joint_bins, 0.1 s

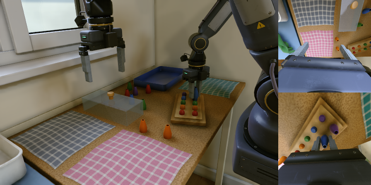R joints -26 42 -8 111 -24 37 57, 407 -77 52, 0 0 -100, -29 -96 0, 28. L joints 5 22 -1 83 -20 74 -1, 486 323 236, 0 0 -100, 0 -100 0, 110. Torso joints 505. Base. Camera 24 669 397, 64 -67 -37, -73 -68 -4

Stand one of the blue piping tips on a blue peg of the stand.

128 129 128 128 128 127 128 56 128 128 128 128 128 128 128 255 128 128 128 128
